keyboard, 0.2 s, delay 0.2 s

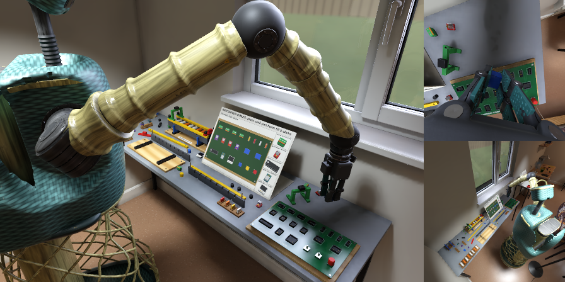R 410 639 802, 0 100 1, 20 1 -98, 21. Base. Camera 1515, 0 47 88, 100 1 0

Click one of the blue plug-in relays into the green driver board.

> a3 s33 e13 x21
